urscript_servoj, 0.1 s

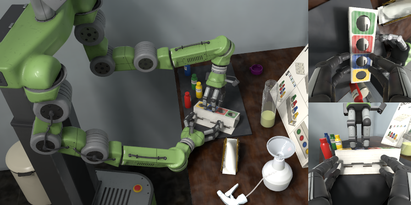R joints -16 -23 69 25 110 -64 0, 503 134 38, 32 93 -16, 95 -32 0, 100, tips 18 -58 146, 18 58 146, -18 58 147, -18 -58 147. L joints 13 5 71 22 78 -142 120, 529 205 65, -13 -40 -91, -28 -86 42, 43, tips 18 29 147, 18 -30 147, -18 -30 147, -18 30 147. Torso joints 622. Base. Camera 675 -1068 1358, -21 68 -70, 98 19 -11
servoj([-0.2749, -0.3981, 1.1956, 0.4378, 1.9184, -1.1118, -0.0005]) # right
rq_move(53) # right
set_thumb([0.018, -0.058, 0.146]) # right
set_index([0.018, 0.058, 0.146]) # right
set_middle([-0.018, 0.058, 0.147]) # right
set_ring([-0.018, -0.058, 0.147]) # right
servoj([0.2184, 0.0906, 1.2407, 0.3812, 1.3627, -2.4812, 2.1010]) # left
rq_move(167) # left
set_thumb([0.018, 0.029, 0.147]) # left
set_index([0.018, -0.030, 0.147]) # left
set_middle([-0.018, -0.030, 0.147]) # left
set_ring([-0.018, 0.030, 0.147]) # left
set_torso([0.622])
set_base([0.000, 0.000, 0.0000])

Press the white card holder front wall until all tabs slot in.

servoj([-0.2806, -0.3891, 1.1747, 0.4282, 1.9095, -1.0999, -0.0208]) # right
set_ring([-0.018, -0.054, 0.147]) # right
servoj([0.1834, 0.0447, 1.2607, 0.4305, 1.3041, -2.4593, 2.1114]) # left
rq_move(170) # left
set_index([0.018, -0.028, 0.147]) # left
set_middle([-0.018, -0.029, 0.147]) # left
set_torso([0.621])
set_base([0.000, 0.000, 0.0001])
